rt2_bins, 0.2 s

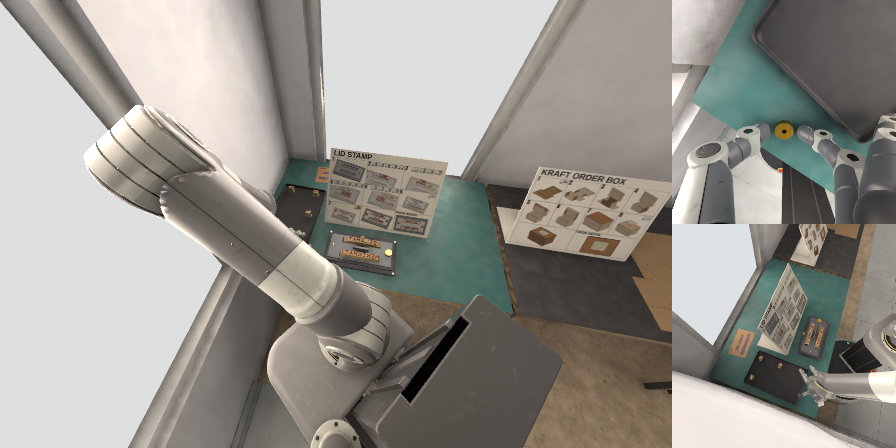R 472 -28 23, 0 0 -100, -29 -96 0, 36, tips 0 -31 175, 30 123 159, 0 28 178, -30 122 159. Base. Head -42 54. Camera -6 107 828, 43 -40 -81, -68 -74 0

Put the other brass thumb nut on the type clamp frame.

0 128 128 128 128 128 128 209 128 131 128 128 127 129 128 123 128 128 127 129 128 128 128 128 128
